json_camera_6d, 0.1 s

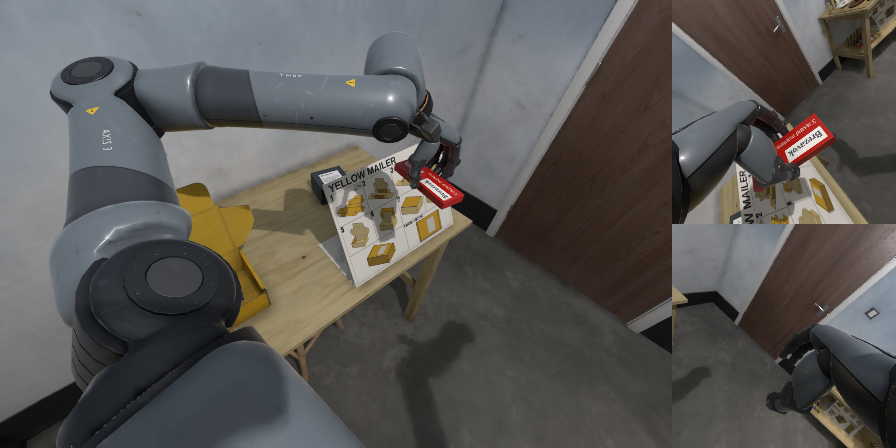R 559 137 321, 10 62 78, 67 -62 41, 57, tips 17 10 123, 27 83 124, 6 84 125, -16 83 121. L 175 -89 526, 0 70 72, -89 33 -31, 43, tips 17 -17 124, 26 -76 125, 6 -76 125, -15 -76 121. Base. Head 43 46. Camera 674, 0 -70 -72
{"right": {"position": [0.559, 0.137, 0.321], "rotation": [-0.734, -0.487, 0.474, 0.673, -0.618, 0.407], "gripper": 0.057, "thumb": [0.017, 0.010, 0.123], "index": [0.027, 0.083, 0.124], "middle": [0.006, 0.084, 0.125], "ring": [-0.016, 0.083, 0.121]}, "left": {"position": [0.175, -0.089, 0.526], "rotation": [0.454, 0.639, -0.621, -0.891, 0.329, -0.313], "gripper": 0.043, "thumb": [0.017, -0.017, 0.124], "index": [0.026, -0.076, 0.125], "middle": [0.006, -0.076, 0.125], "ring": [-0.015, -0.076, 0.121]}, "base": [0.000, 0.000, 0.000], "head": [0.750, 0.798]}

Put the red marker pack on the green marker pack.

{"right": {"position": [0.558, 0.136, 0.321], "rotation": [-0.734, -0.486, 0.475, 0.673, -0.618, 0.407], "gripper": 0.057, "thumb": [0.017, 0.011, 0.123], "index": [0.027, 0.083, 0.124], "middle": [0.006, 0.084, 0.125], "ring": [-0.016, 0.084, 0.121]}, "left": {"position": [0.175, -0.089, 0.526], "rotation": [0.454, 0.638, -0.622, -0.891, 0.329, -0.313], "gripper": 0.028, "thumb": [0.020, -0.056, 0.111], "index": [0.025, -0.054, 0.120], "middle": [0.006, -0.063, 0.121], "ring": [-0.015, -0.071, 0.120]}, "base": [0.004, 0.000, 0.102], "head": [0.749, 0.798]}
